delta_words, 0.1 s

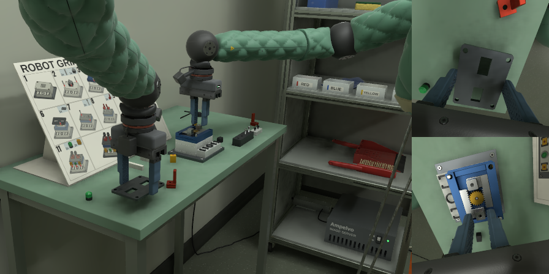R -5 336 1158, 0 100 0, -87 0 48, 22. L -127 380 812, -1 100 0, 86 1 -52, 69. Base. Camera 1224, 1 32 95, 100 -4 0

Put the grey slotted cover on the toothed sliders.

R right 5 up 21 away 4 tipaway 0 L right 11 up 35 away 31 tipaway 0 close 10 B500500500
